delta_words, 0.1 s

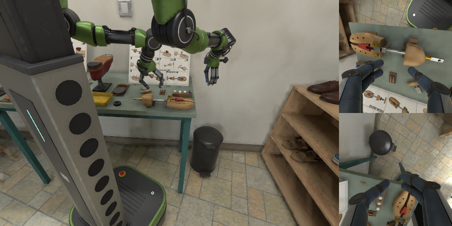R 229 347 840, 1 100 0, 28 -1 -96, 23, tips 0 -21 146, 12 19 146, -12 19 146. L -75 355 788, 26 95 14, -96 26 7, 52, tips 0 35 146, 12 -34 147, -12 -34 147. Base. Camera 1265, 1 56 83, 100 -2 0

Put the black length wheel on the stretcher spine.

R right 0 close 1t500500500i500500500m500500500 L left 37 up 2 near 3 tipaway 4 ccw 8 tipright 4 open 1t500500500i500500500m500499501 B500500500
